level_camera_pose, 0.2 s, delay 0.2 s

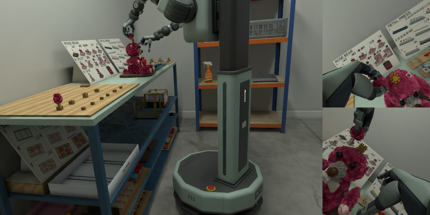R -136 63 1774, -49 86 -11, -86 -46 21, 60, tips 12 -10 103, 13 89 104, 6 36 62, -8 34 55. L -204 -27 1648, 10 96 28, 99 -7 -9, 16, tips 13 -23 105, 21 -50 106, 6 -53 105, -8 -36 47. Base. Camera 1026, -2 28 96, 100 7 0
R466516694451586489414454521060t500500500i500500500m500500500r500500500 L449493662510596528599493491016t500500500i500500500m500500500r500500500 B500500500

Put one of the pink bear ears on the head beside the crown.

R466516694451587489414454521061r500500499 L449494661510596528599492491001t502480493i498512496m500509496
